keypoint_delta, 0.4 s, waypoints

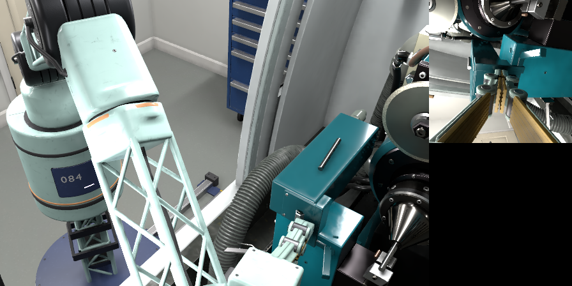R 152 612 510, 44 27 86, -12 96 -24, 0. Base. Camera 1777, 0 63 77, 100 0 0

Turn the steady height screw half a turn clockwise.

R497501523506496497507497498 B500500499
